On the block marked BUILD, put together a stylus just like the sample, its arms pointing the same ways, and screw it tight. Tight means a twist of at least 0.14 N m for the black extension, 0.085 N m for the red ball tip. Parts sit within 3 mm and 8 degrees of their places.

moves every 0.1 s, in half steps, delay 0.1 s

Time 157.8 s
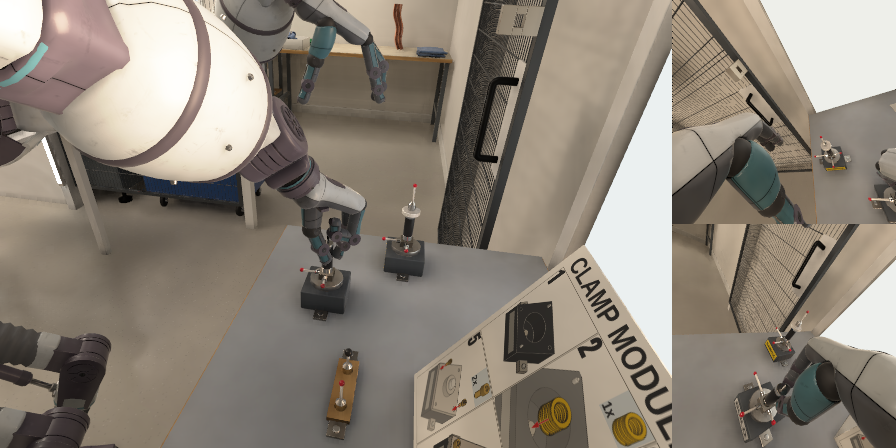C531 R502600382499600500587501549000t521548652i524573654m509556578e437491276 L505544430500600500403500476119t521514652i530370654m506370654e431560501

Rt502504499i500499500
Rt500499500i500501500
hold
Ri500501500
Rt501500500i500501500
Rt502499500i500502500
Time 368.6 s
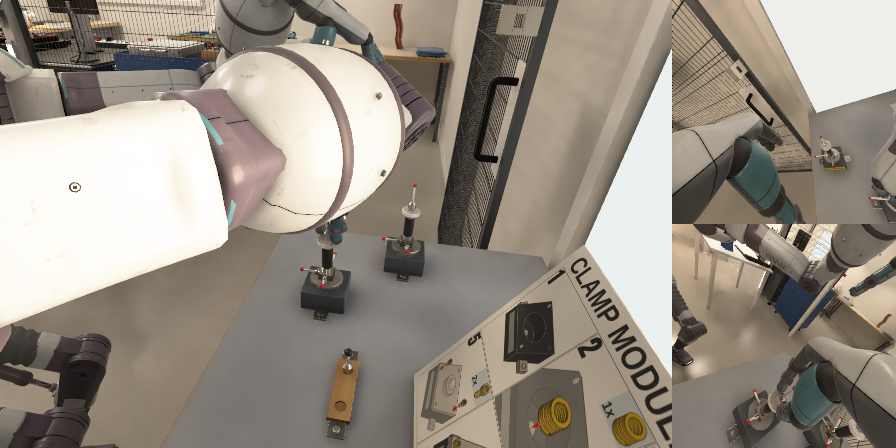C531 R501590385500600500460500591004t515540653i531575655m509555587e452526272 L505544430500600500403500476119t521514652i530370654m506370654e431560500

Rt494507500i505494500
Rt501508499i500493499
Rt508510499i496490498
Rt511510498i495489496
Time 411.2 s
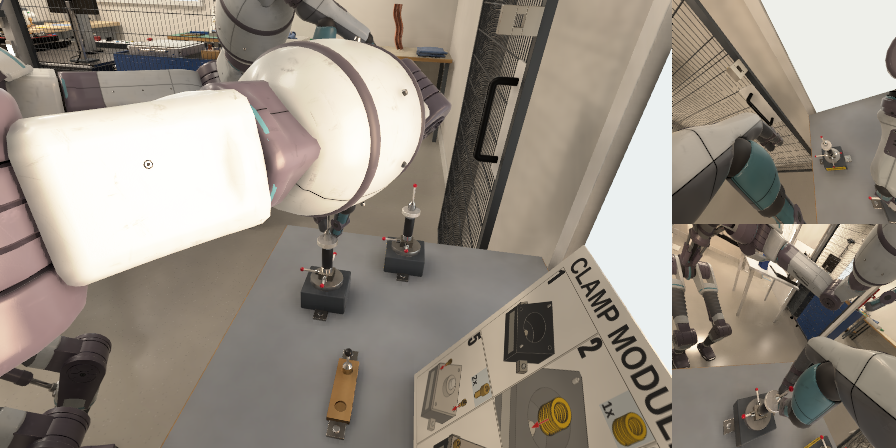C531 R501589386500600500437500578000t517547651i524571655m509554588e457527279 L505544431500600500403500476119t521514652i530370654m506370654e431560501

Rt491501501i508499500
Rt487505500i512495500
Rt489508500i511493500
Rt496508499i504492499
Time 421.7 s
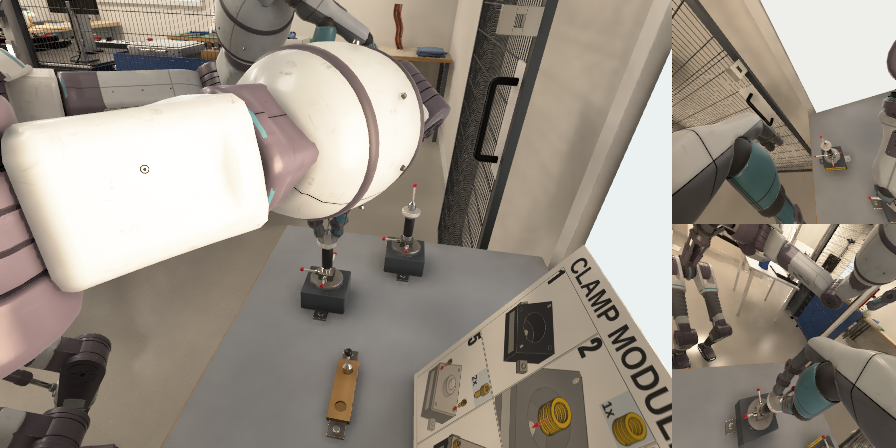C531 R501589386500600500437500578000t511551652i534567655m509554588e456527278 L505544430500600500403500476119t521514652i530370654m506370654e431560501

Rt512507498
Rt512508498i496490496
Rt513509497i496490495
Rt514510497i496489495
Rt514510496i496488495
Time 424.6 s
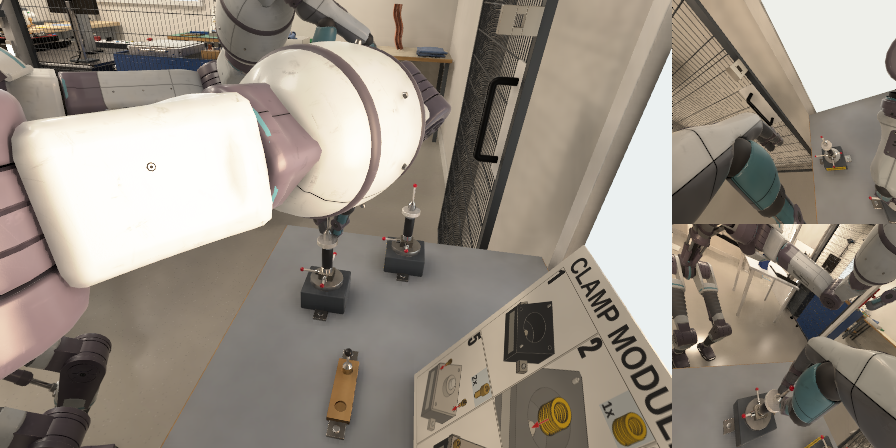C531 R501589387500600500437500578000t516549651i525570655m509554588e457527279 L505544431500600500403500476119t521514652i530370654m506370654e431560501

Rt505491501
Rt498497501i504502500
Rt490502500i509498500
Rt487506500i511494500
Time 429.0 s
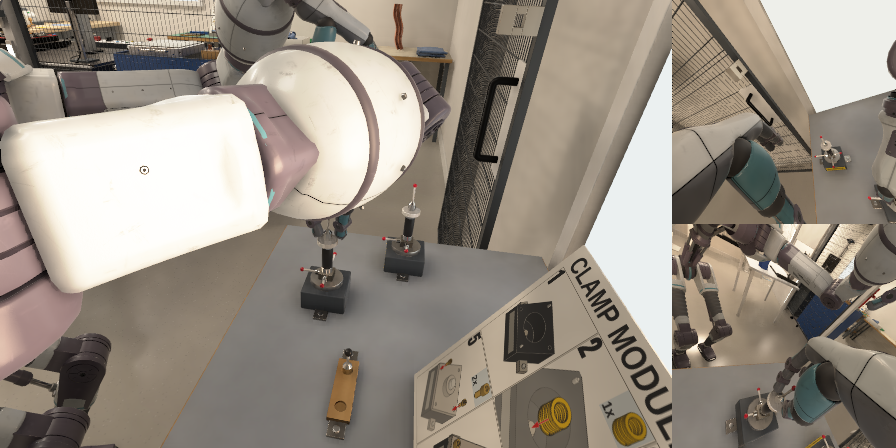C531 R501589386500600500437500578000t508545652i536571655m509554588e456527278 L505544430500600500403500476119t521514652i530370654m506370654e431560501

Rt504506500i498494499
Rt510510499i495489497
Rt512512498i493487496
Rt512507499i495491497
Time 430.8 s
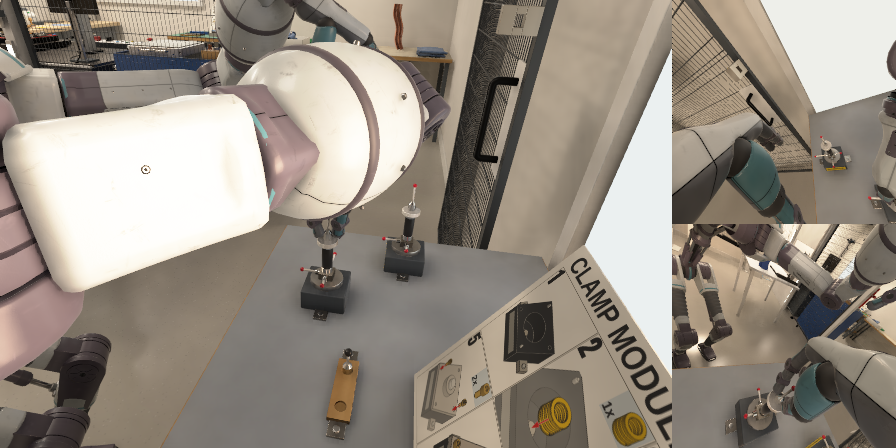C531 R501589386500600500437500578000t509548652i536569655m509554588e456527278 L505544430500600500403500476119t521514652i530370654m506370654e431560501

Rt510493500i490506500
Rt501500500i499500500
Rt499501500i501499500m500500501
Rt503499500i497501500m500500504
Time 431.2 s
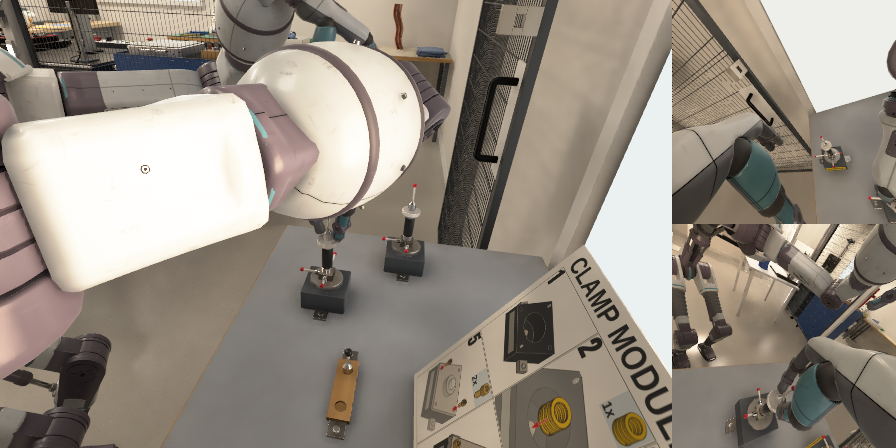C531 R501589386500600500437500578004t516541653i528575655m509554588e456527278 L505544430500600500403500476119t521514652i530370654m506370654e431560501

Rt508497500i494503500m500500505
hold
Rt503497501i497503500
R500500500500498500500t500497501i498503500
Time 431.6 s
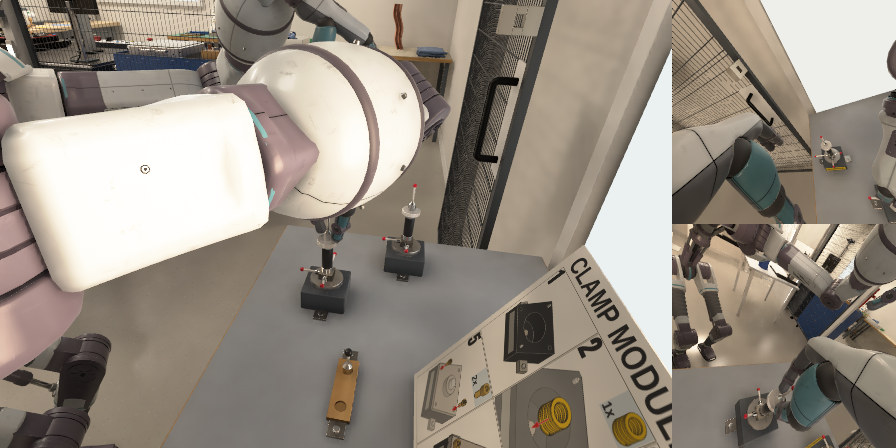C531 R501589386500600500437500578005t521540653i525577655m509554593e456527278 L505544430500600500403500476119t521514652i530370654m506370654e431560501

R500498500500492500500t500496500i498504500
R500496500501486501500t500498500i499502500
R500496503501478501500t500496500i499504500
R499498501500470500500t500499500i500501500
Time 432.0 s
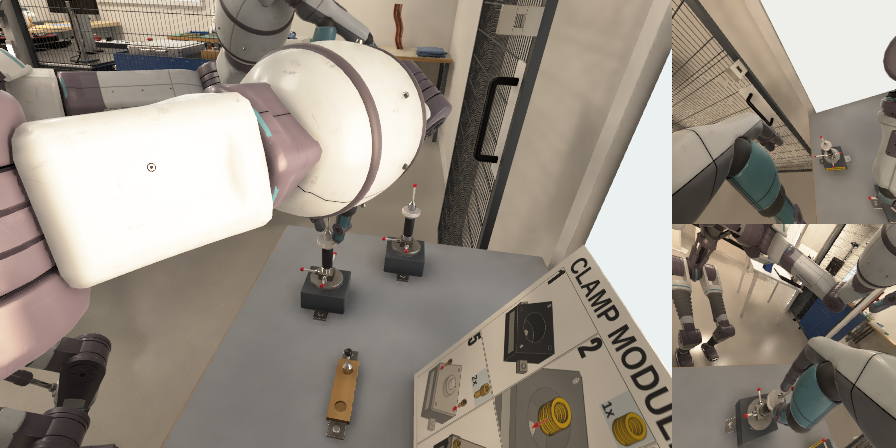C531 R501589386500600500434500576010t521536653i523580655m509554593e457527280 L505544430500600500403500476119t521514652i530370654m506370654e431560501

R499502501499466499500
R499504501499468499500t500503500i500498500
R500504500499474501500
R500504500499482501500t501510498i501491498m500500497
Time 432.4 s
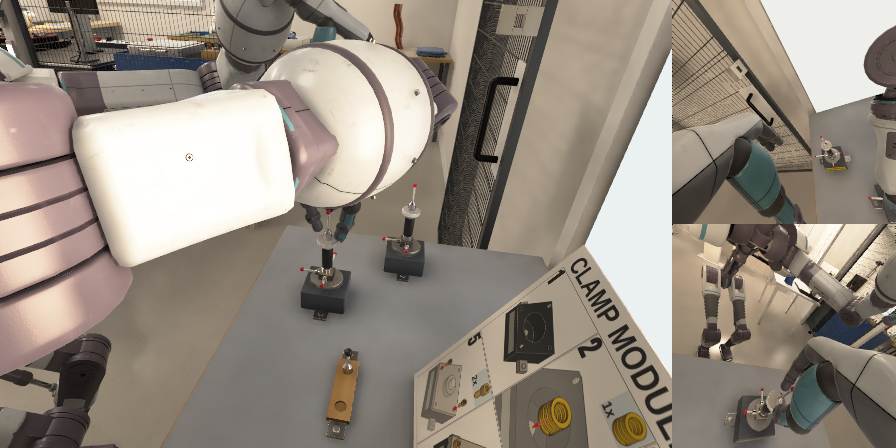C531 R501589386500600501421500561013t521535653i523581655m509554593e460528285 L505544430500600500403500476119t521514652i530370654m506370654e431560501

R500502500500490500500t500501500i500499500m500500499
Rt501506499i501494499m500500499
Rt501509497i502491497m500500496
R500500500t500497501i500502501m500500501
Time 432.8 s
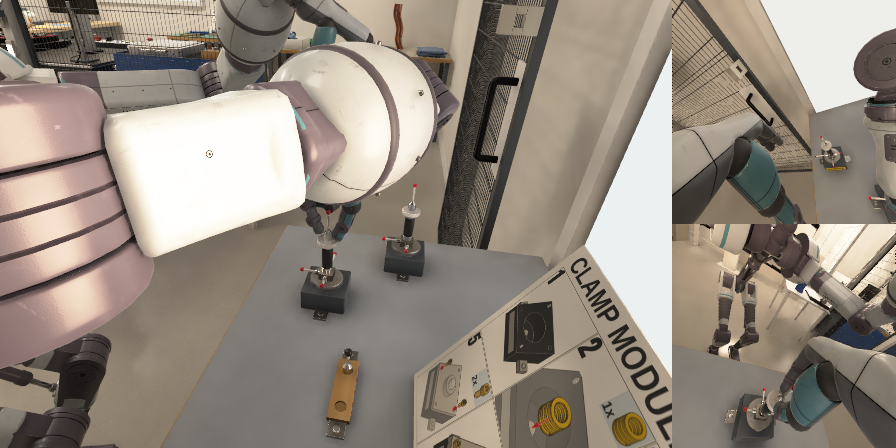C531 R501589386500600501414499551005t522540653i524577654m509554592e461528287 L505544430500600500403500476119t521514652i530370654m506370654e431560501

hold
Rt499494501i498507502
Rt500497500i499502500
Rt500499500m500500501
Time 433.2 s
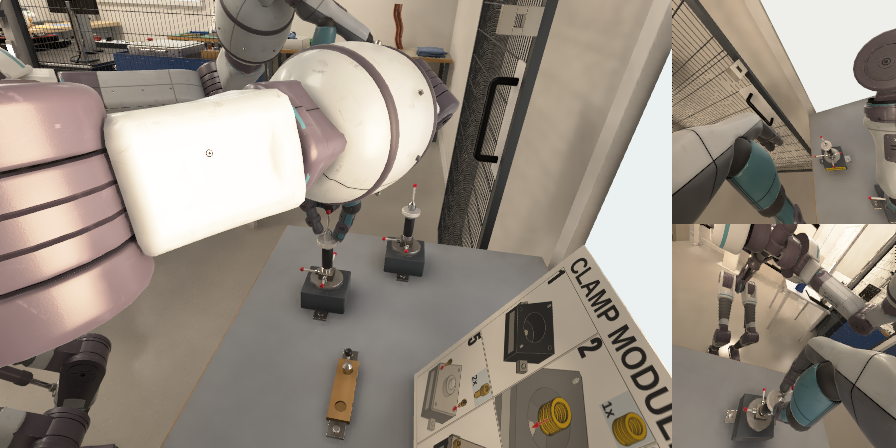C531 R501589386500600501414499551008t521538653i524578655m509554592e461528287 L505544430500600500403500476119t521514652i530370654m506370654e431560501

Rt500501500i500499500
hold
R500502500
Rt500504500i500496500
R500502497t500505500i501494500
Rt500505500i501494500
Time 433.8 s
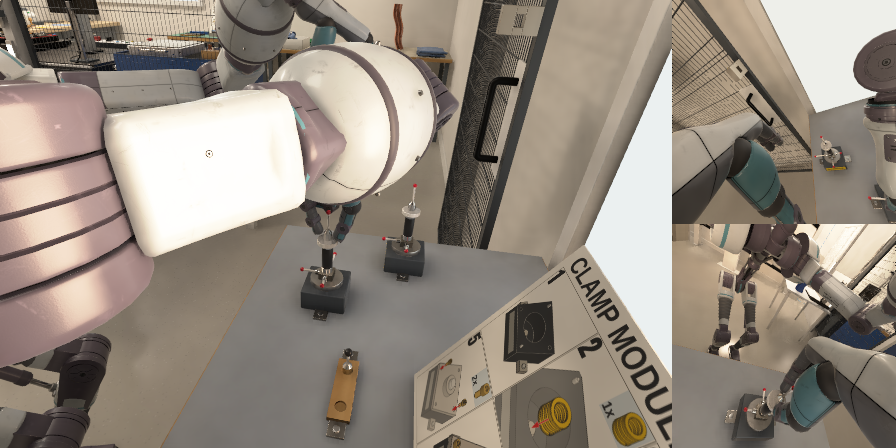C531 R500590386500600501414500552007t521538653i523578655m509554593e461528287 L505544430500600500403500476119t521514652i530370654m506370654e431560501

Rt500505500i501494500
Rt500501499i500498499
Rt501512496i502487495m500500498
Rt503522492i504477491m500499496
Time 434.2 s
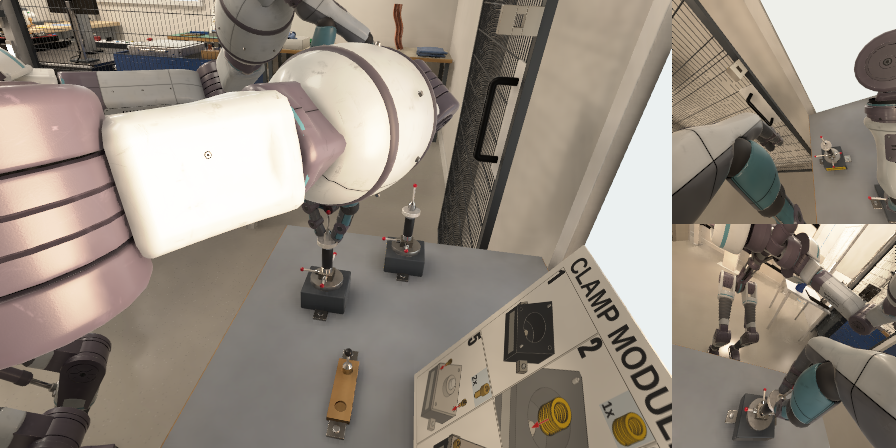C531 R501590386500600501414499552001t521542654i524573656m509554593e461528287 L505544430500600500403500476119t521514652i530370654m506370654e431560501

Rt503528489i505471487
R500500500t504528489i505473488m500500496
Ri504473488m500500496
Rm500500496
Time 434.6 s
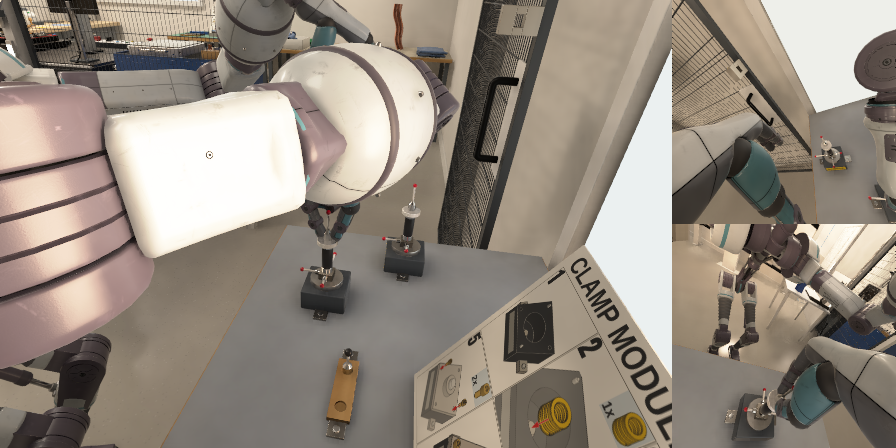C531 R501590386500600501414499552000t521544653i526571655m509553589e461528287 L505544430500600500403500476119t521514652i530370654m506370654e431560501

Rm500500496
hold
Rm500500496
hold
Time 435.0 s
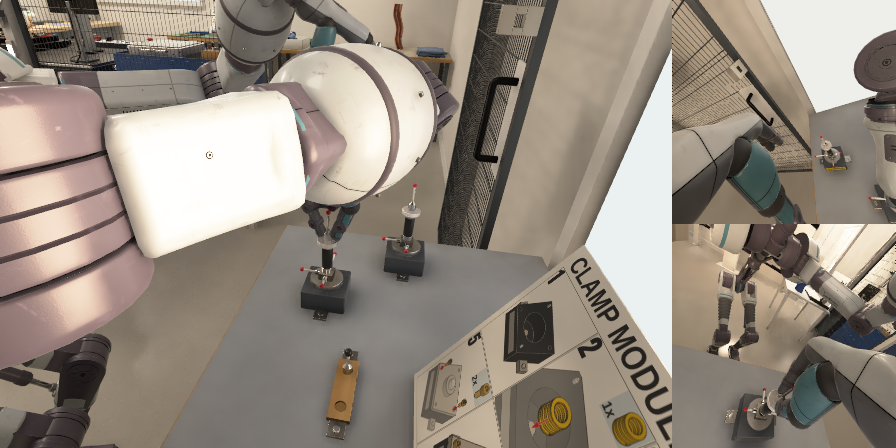C531 R501590386500600501414499552000t521544652i526570654m509554584e461528287 L505544430500600500403500476119t521514652i530370654m506370654e431560501

Rt505527489m500501497
hold
R499500499499502499500
R499500499499508499500m500501498
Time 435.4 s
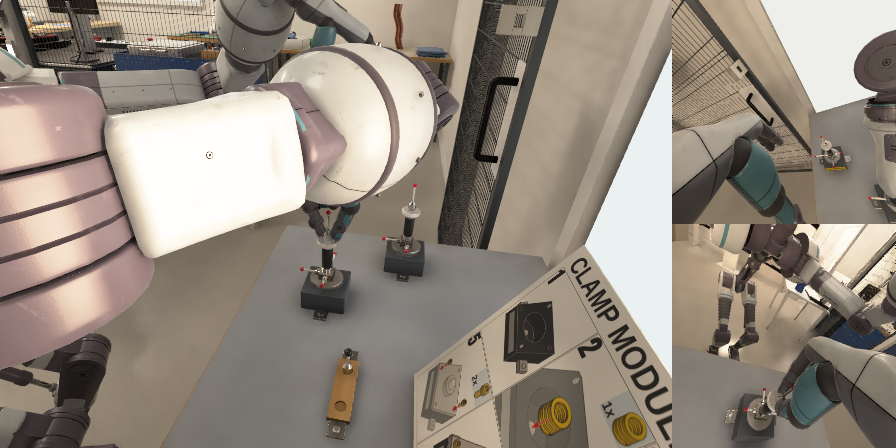C531 R501590386500600501414499552000t521544652i526570655m509555580e461528287 L505544430500600500403500476119t521514652i530370654m506370654e431560501

R499500499500514500500
R499498499500524500500
R500498497500530500500t507527489
R500498497500534500500
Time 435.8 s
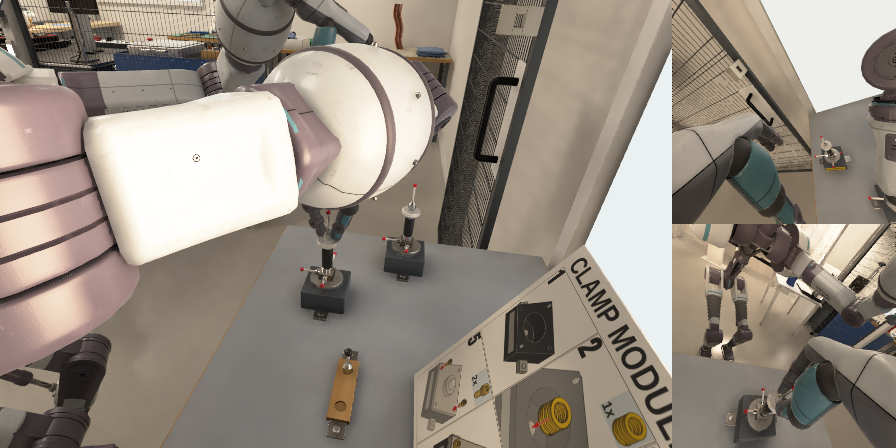C531 R501590386500600500421500562000t520544652i526570655m509556578e460528285 L505544430500600500403500476119t521514652i530370654m506370654e431560501

R500498500500536500500
R500498500501536499500
R500496500501536499500
R501496499503536500500
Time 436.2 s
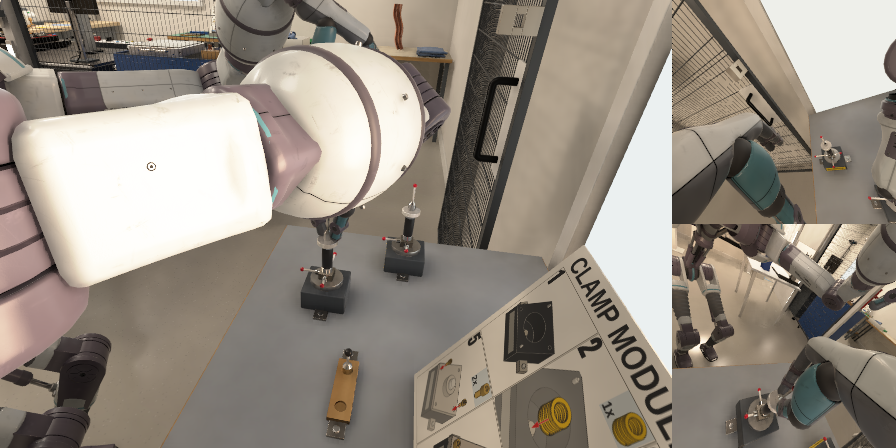C531 R501590386500600500438500579000t518544652i526570654m509556578e457527279 L505544430500600500403500476119t521514652i530370654m506370654e431560501

R501496499500536500500t510527490
R500496500501536499500
R500496500501534499500t512527490
R500496500501526499500
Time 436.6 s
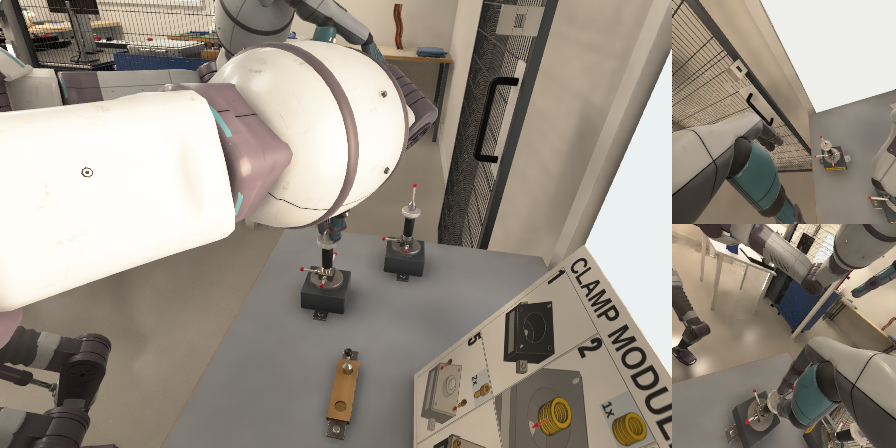C531 R501590386500600500459500591000t517544652i526569654m509556578e453525273 L505544430500600500403500476119t521514652i530370654m506370654e431560501

R499496499500516500500
R499496499500512500500
R499498499500512500500t513527489i503475489
R499498499501512499500
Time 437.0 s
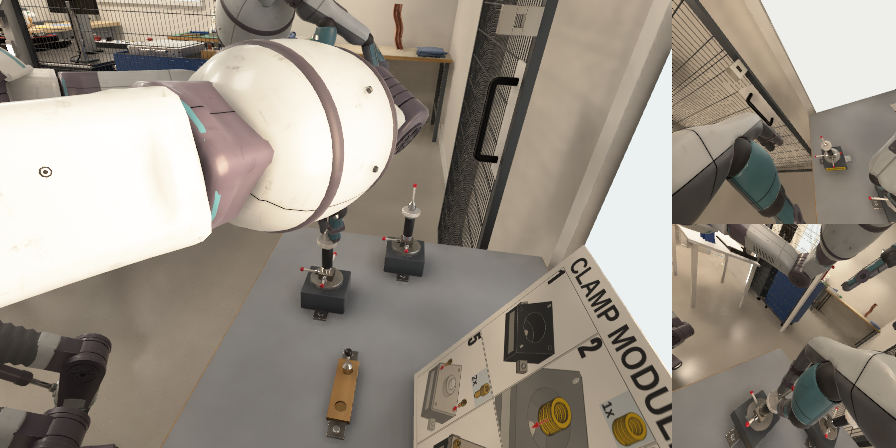C531 R501590386499600500471500596000t518545652i526569654m509556578e451524270 L505544430500600500403500476119t521514652i530370654m506370654e431560501

R497498497501514499500
R497496500500522500500
R497496500500528500500t514527490
R497498500500524500500
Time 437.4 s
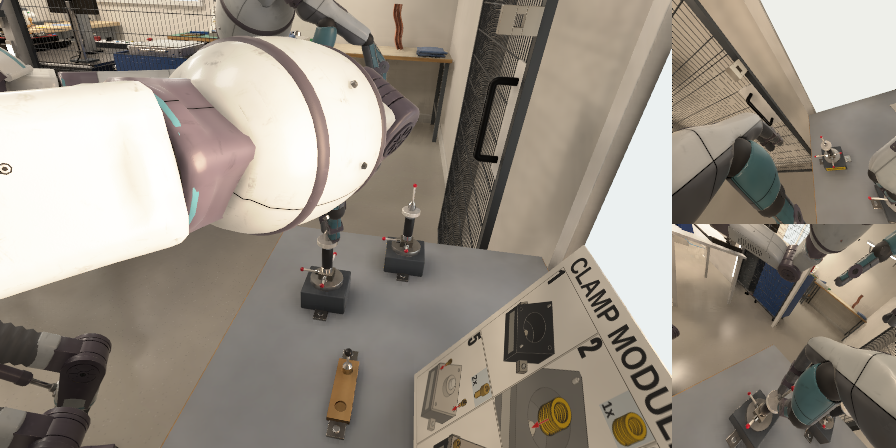C531 R501590386500600500483500599000t517545652i526569654m509556578e449522268 L505544430500600500403500476119t521514652i530370654m506370654e431560501

R493498499500518500500
R493498499500512500500t515526489i504476489
R492498500500512500500e493500490
R492498500500512500500
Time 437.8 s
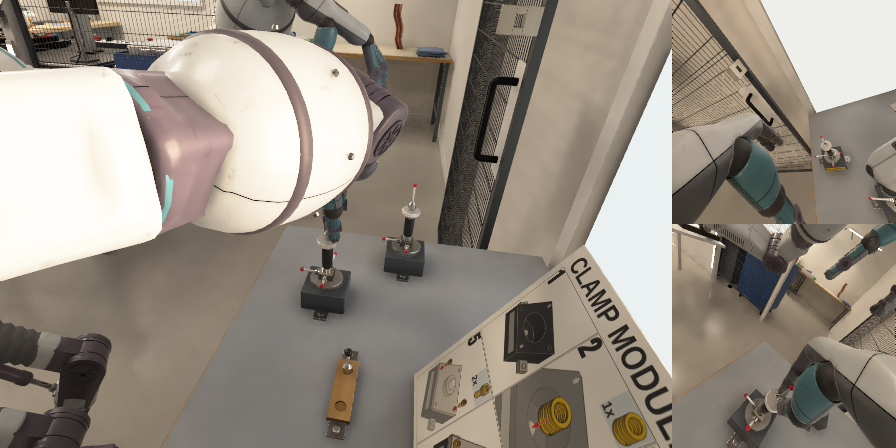C531 R502590386500600501495499600000t519546652i525569654m509556578e446520266 L505544430500600500403500476119t521514652i530370654m506370654e431560501

R490498499500514500500
R490498499500520500500
R487498499499526501500
R484498499499524501500t505523491i505475489
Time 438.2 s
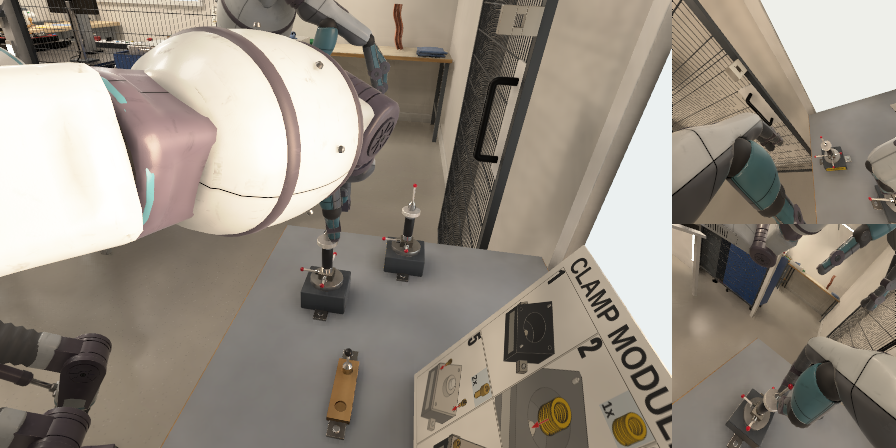C531 R503590385501600501507499600000t520548651i525568654m509556578e445519265 L506545430500600500403500476119t521514652i530370654m506370654e431560501

R484498502501518501500
R484498502501512501500
R487504496499512501500t506511496i505476489
R490504496499512501500
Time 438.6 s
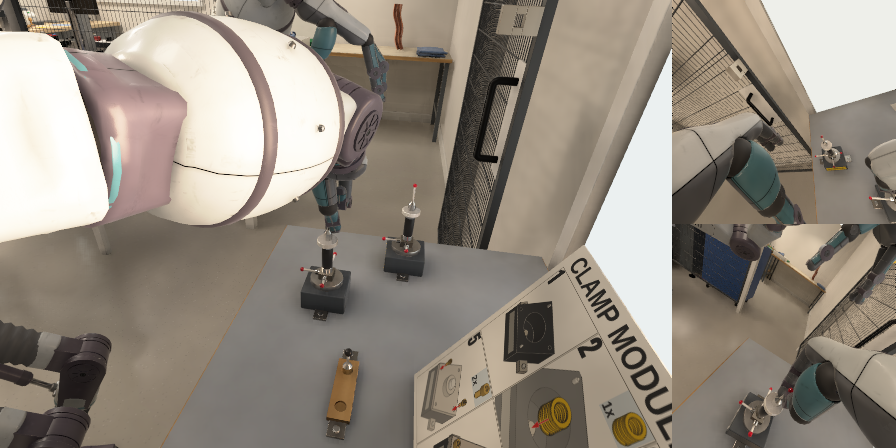C531 R502589386500600501518499598000t517560647i525566653m509556578e443516264 L505544431500600500403500476119t521514652i530370654m506370654e431560501

R490504496497512500500
R490504496497520500500
R490504496497528500500
R489504495497526500500
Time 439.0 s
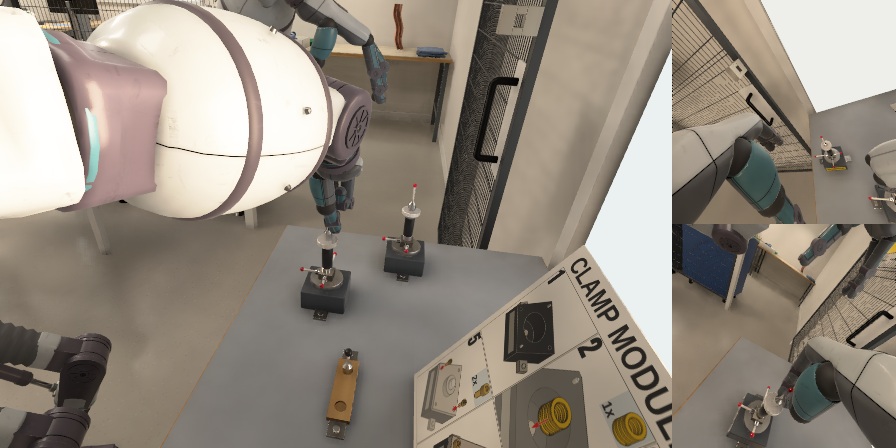C531 R502589386500600502531499595000t517561647i525566653m509556578e441513263 L505545430500600500403500476119t521514652i530370654m506370654e431560501

R490504496497520500500
Ri505476489
Rt509511496
R489506497497500500500
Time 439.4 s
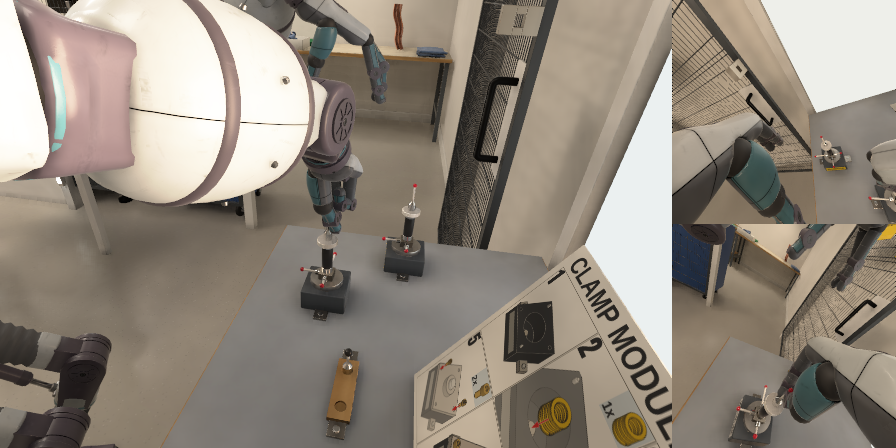C531 R502589386500600502542498591000t516561647i525566653m509556578e439508264 L505544430500600500403500476119t521514652i530370654m506370654e431560501

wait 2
R491504497t504505498i502488496
R494502497t500499500i500499500
R497500500i500500499
R499498501t501499500i500500499
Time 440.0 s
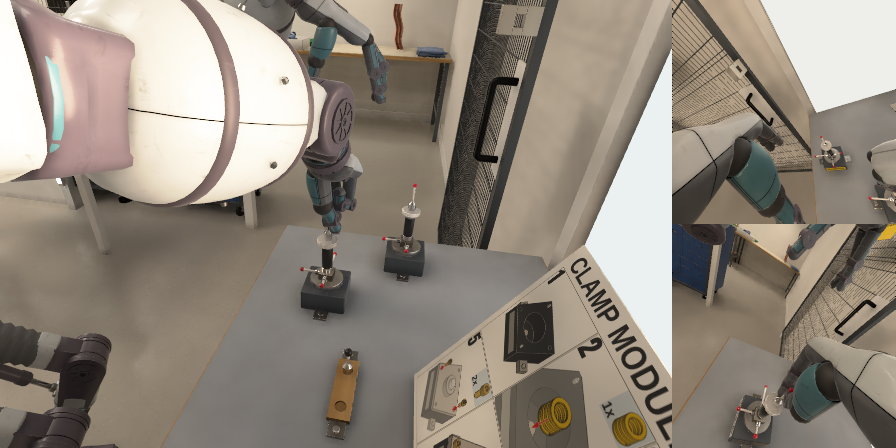C531 R502589386500600502542498591000t515561647i525567654m509556578e439508264 L505544430500600500403500476119t521514652i530370654m506370654e431560501

Rt501499500i500500499
R500498500t501498500i500501500
Rt502493501i499505500m500500502
Rt505481505i499510501m500499506
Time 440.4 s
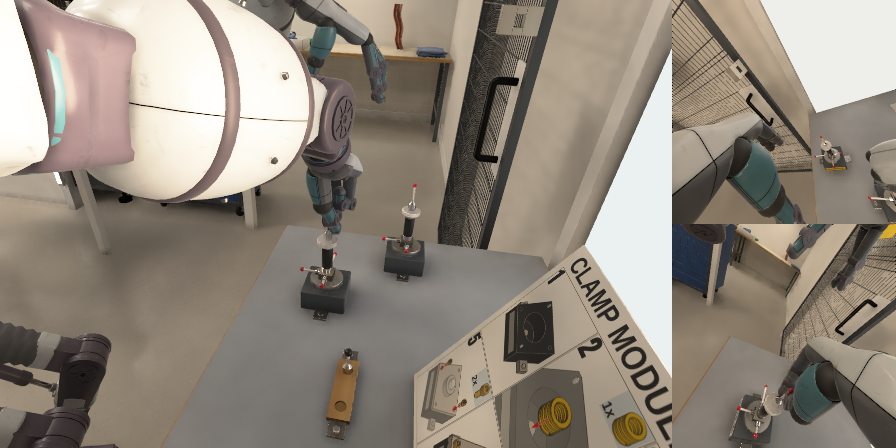C531 R502588386500600501542499591000t515559647i525569654m509556578e439507264 L505544430500600500403500476119t521514652i530370654m506370654e431560501

Rt507475506i499511501m500499505
Rt509474505i499508501m500499508
Rt506482503m500500505
Rt500498501m500501505
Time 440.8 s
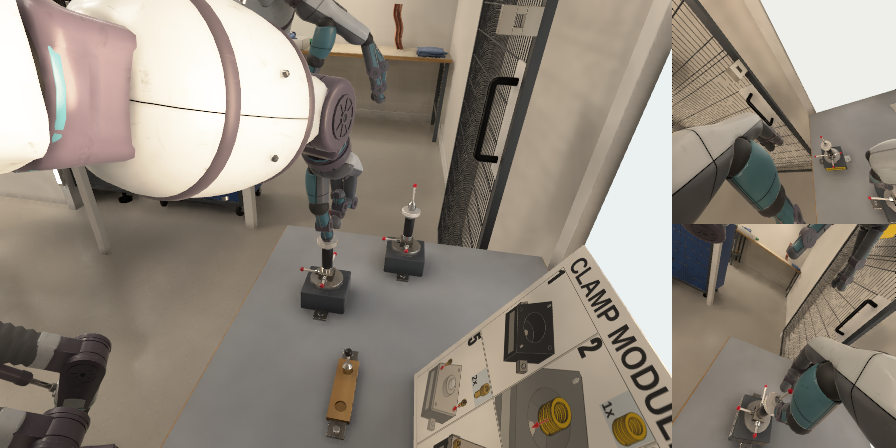C531 R502588386500600501542499591008t520538652i524579655m509555584e439507265 L505544430500600500403500476119t521514652i530370654m506370654e431560501

Rt498506500m500500503
Rt498508499i500498500m500500505
Ri500499500
Rt500508498i501493498m500500501
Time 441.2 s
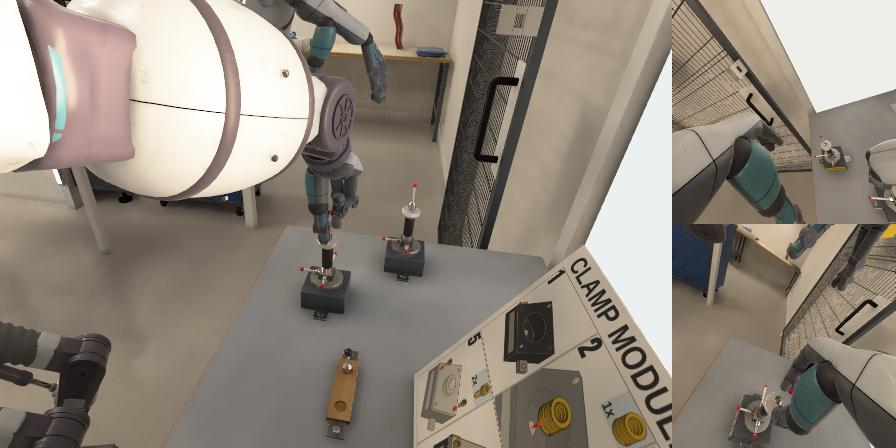C531 R502588386500600501542499591015t522532654i523581655m509554590e439507265 L505544430500600500403500476119t521514652i530370654m506370654e431560501

Rt500501500i500499500m500500501
Ri500501500
Rt500505499i500495499m500500499
Rt500500501i500500501m499500500
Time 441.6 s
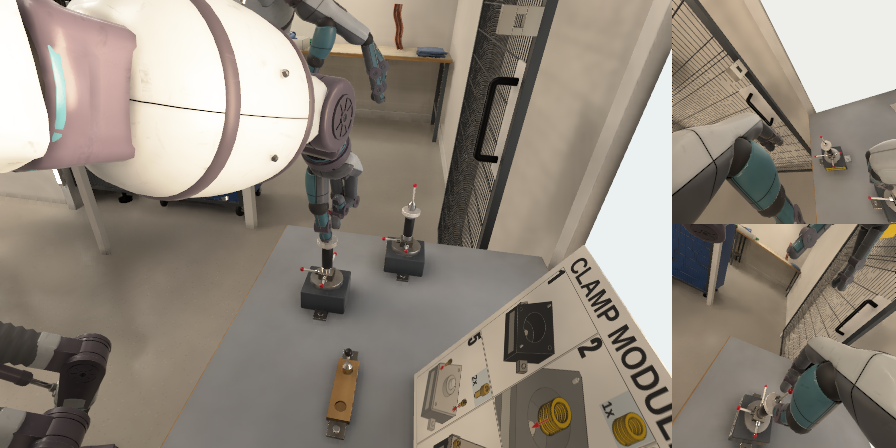C531 R502588386500600501542499591010t522536653i524578654m509554593e439507265 L505544430500600500403500476119t521514652i530370654m506370654e431560501

Rt500502500i500499500
Rt499497501i499504501m500500501
R499500501500492500500t500499500
R499500501500484500500t500498500i500504500
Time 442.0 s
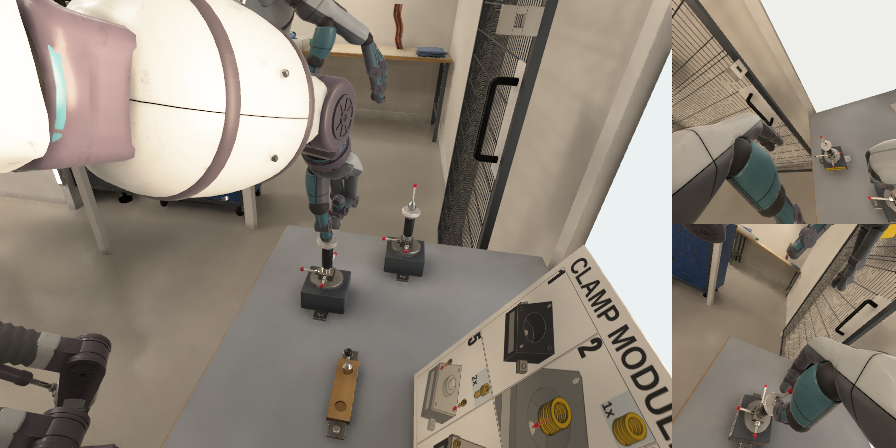C531 R502588386500600501542499591008t521538653i523577655m508554593e439507265 L505544430500600500403500476119t521514652i530370654m506370654e431560501

R500502500500474500500t500498500i500503500
R500502500500468500500i500502500
R500502500500464500500t500498500i499502500
R499502499500464500500t500498500i499502500
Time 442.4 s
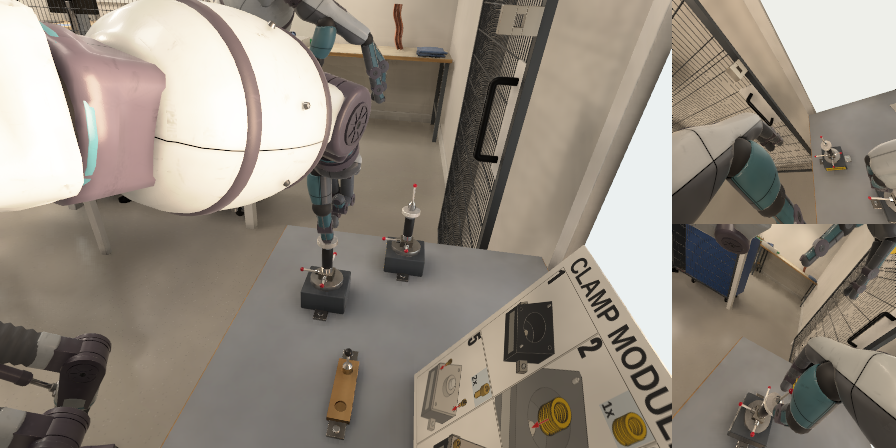C531 R501588386500600500524500597011t521536653i523580655m509554593e441513264 L505544430500600500403500476119t521514652i530370654m506370654e431560501

R499500499499464501500t500498500
R500500500499464501500t500498500i500502500
R501500501501464501500i500501500
R500502500501464501500
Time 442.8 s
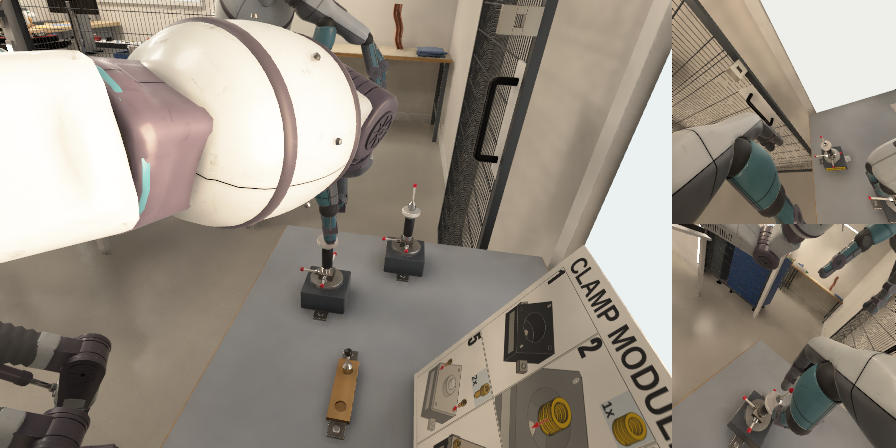C531 R501588386500600500499500600015t521534653i523583655m509554593e445519265 L505544430500600500403500476119t521514652i530370654m506370654e431560501

R500502500500464500500
R499502501499464501500
R499502501499464501500
R499502499499464501500
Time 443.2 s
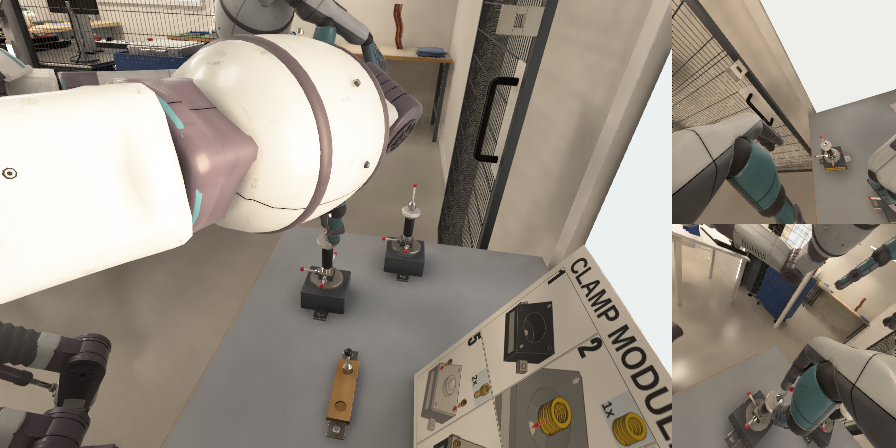C531 R501589386500600501474499597015t521533653i523583655m509554593e449523269 L505544430500600500403500476119t521514652i530370654m506370654e431560501

R499502499500464500500
R499502501500464500500t500501500i500499500
R499502501500464500500
R499502501499464501500i499500500
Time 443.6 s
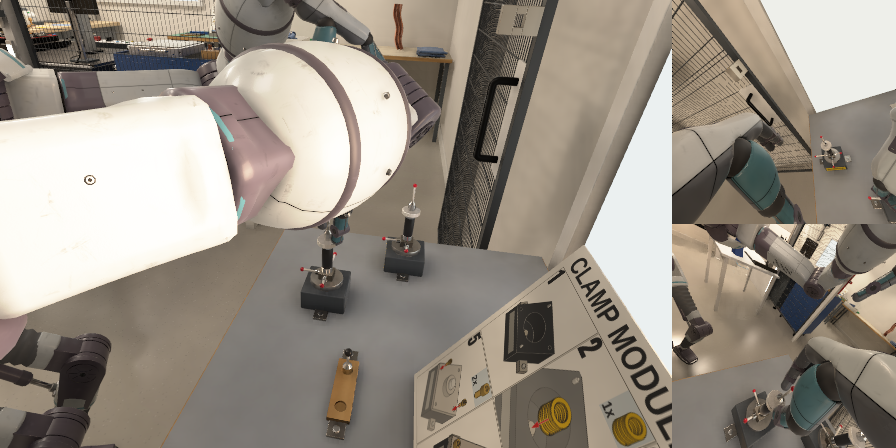C531 R501589386500600501451499587015t521533653i523582655m509554593e453526273 L505544430500600500403500476119t521514652i530370654m506370654e431560501

R500502500497464500500t500504499i500497499m500500499
R500502500497464500500t500501500i500498500m500500499
R499502501499464501500t500502500i500497500
R499502501499464501500t501506499i501494499m500500497
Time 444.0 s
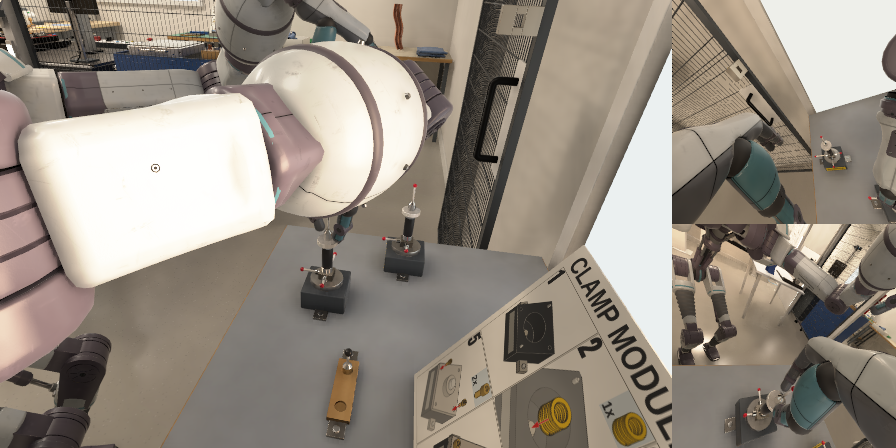C531 R501589386500600501430500572011t521536653i523580655m509554592e457527280 L505544430500600500403500476119t521514652i530370654m506370654e431560501

R499502501500464500500t500501500i500499500m500500501
R500502500499466499500t500503499i500497499m500500501
R500502500499472499500t500507498i501493498m500500498
R500500500497480500500t500498501i500501501m500500501
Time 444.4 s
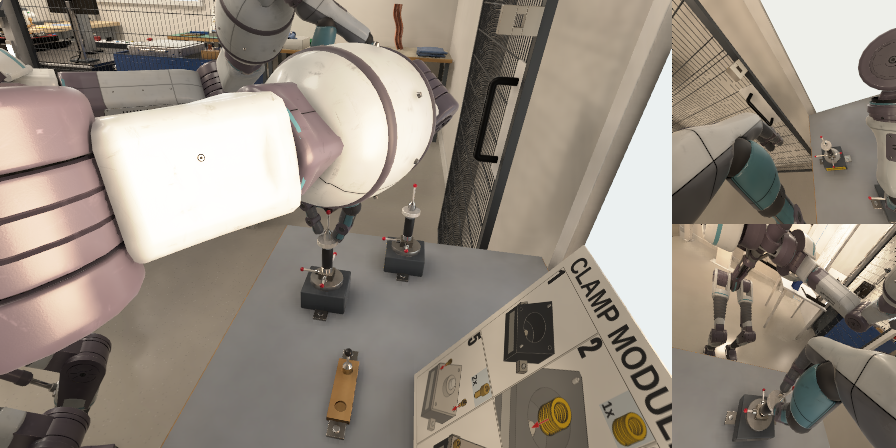C531 R500590386500600501415499553006t522539652i524577654m509554592e460528286 L505544430500600500403500476119t521514652i530370654m506370654e431560501

R500500500499490501500t500502500i500498500m500500499
Rt501506498i501494498m500500496
Rt500498501i500503501m500500501
hold
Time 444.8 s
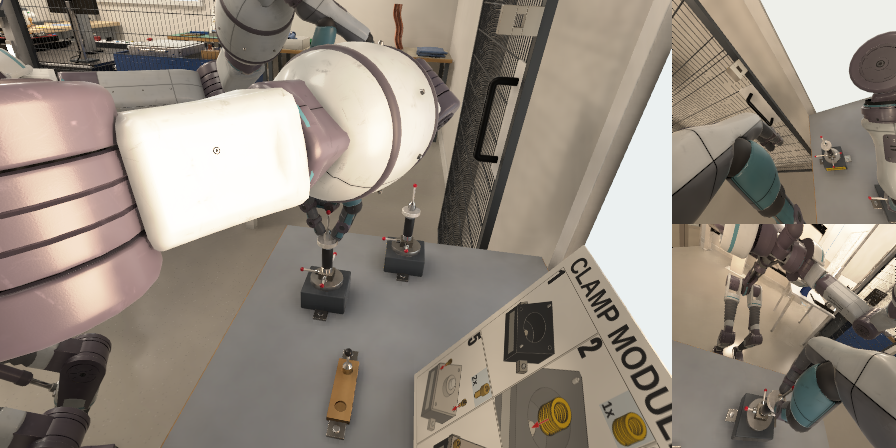C531 R501590386499600501412499547001t522542652i524573653m509554589e462528289 L505544430500600500403500476119t521514652i530370654m506370654e431560501

Rt500495502i499506502m500500503
Rt500498500i499502500m500500501
hold
Rt500501500
Ri500499500
Rt500502500i500498500
R499500499t500501500i500499500
Rt500504500i500497500
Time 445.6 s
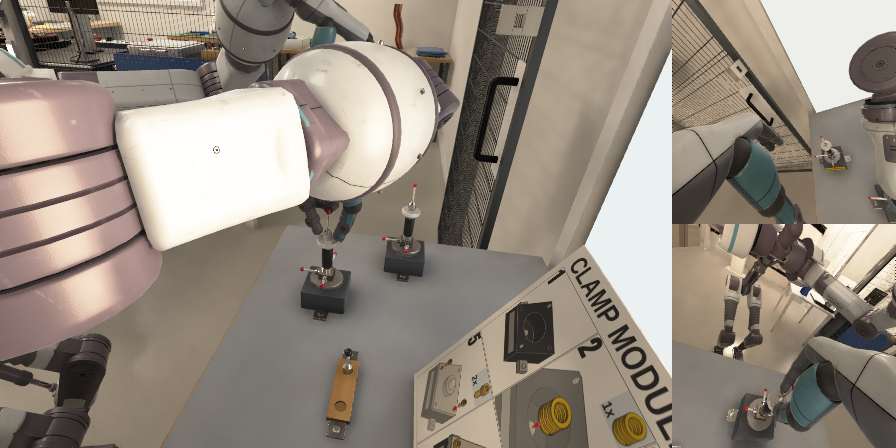C531 R500590386499600500412499547008t521538653i523578655m509554593e462528289 L505544430500600500403500476119t521514652i530370654m506370654e431560501

Rt500505500i501495500
Rt500505500
Rt499500500i501495500
Rt500501500i500499500
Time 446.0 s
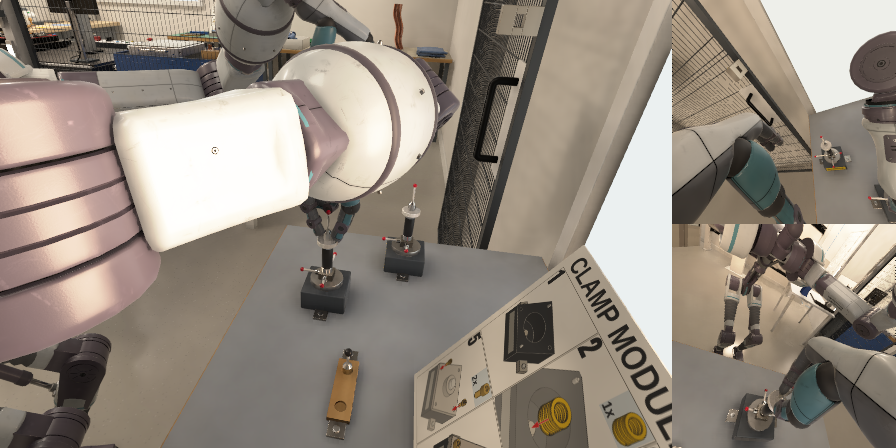C531 R500590385499600500412499547003t522541654i524574655m509554593e462528288 L505544430500600500403500476119t521514652i530370654m506370654e431560501

Rt501508498i501493498m500500499
R500502500t502515496i502488496m500499496
Rt502518494i503485494
Rm500500496
Rt502518494i502484494m500500496
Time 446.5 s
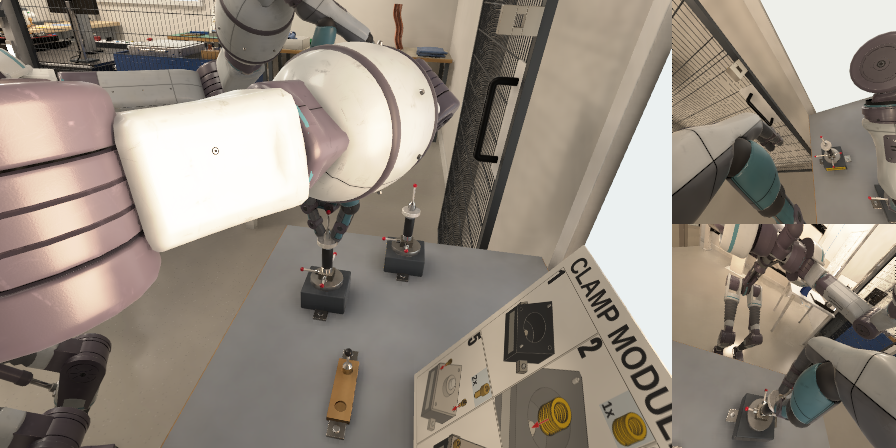C531 R500590385499600500412499547000t522543653i525572655m509553589e462528288 L505544430500600500403500476119t521514652i530370654m506370654e431560501

Rt502517495m500500496
Rm500500496
hold
Rm500500496
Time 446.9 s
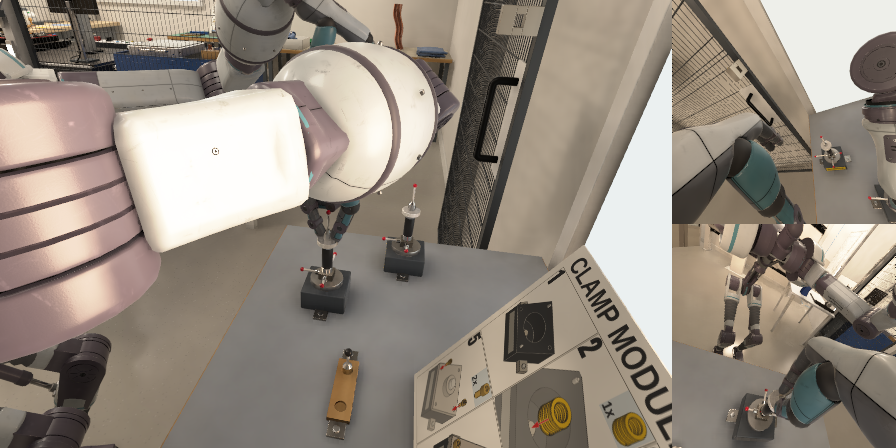C531 R500590385499600500412499547000t521543653i524571654m509554585e462528288 L505544430500600500403500476119t521514652i530370654m506370654e431560501

hold
hold
R500500500500514500500m500501498
R500500500500532500500
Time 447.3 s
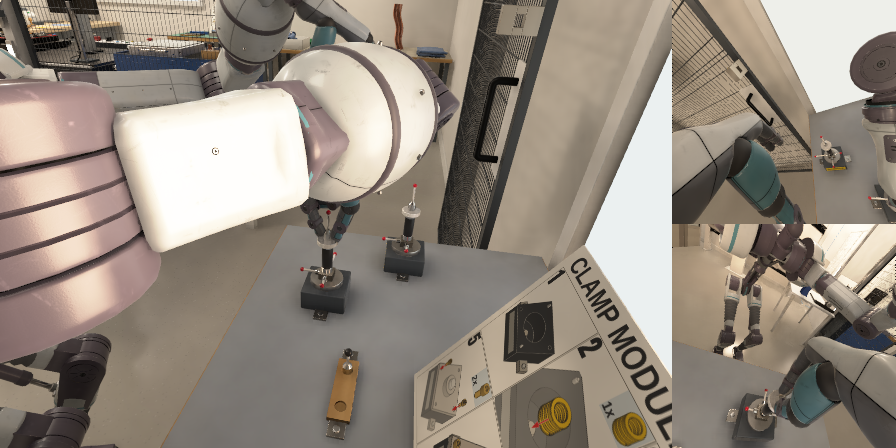C531 R500590385499600500412499547000t521543653i524571654m509554581e462528288 L505544430500600500403500476119t521514652i530370654m506370654e431560501

R500500500500546500500
R500500497501552499500m500501499
R501498499501560499500
R501498499501568499500
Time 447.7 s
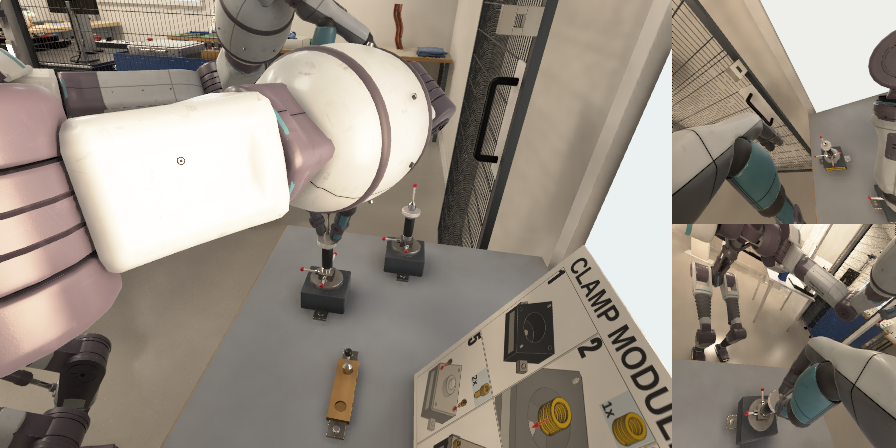C531 R500590385500600500428500569000t519543653i524571654m509555579e458527282 L505544430500600500403500476119t521514652i530370654m506370654e431560501

R503498500501576501500
R501498499503582500500t507517495i502486495
R501498499501586499500e451474439
R500498497501586499500
